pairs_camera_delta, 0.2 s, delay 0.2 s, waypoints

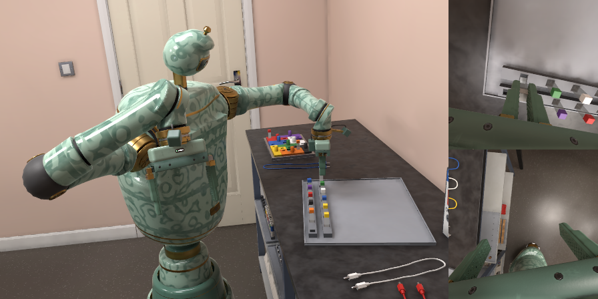R -76 107 937, 19 98 4, -92 20 -33, 110. L 341 74 1591, 8 94 32, -14 33 -93, 12. Base. Camera 702, -9 -94 -33

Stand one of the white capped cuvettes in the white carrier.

R: position x=+0 y=-1 z=+0 | L: position x=+0 y=-70 z=+56 rotation rx=+0.1 ry=-0.6 rz=-0.1 grip=-12 | base forward=+0 left=+0 turn_left=+0.0
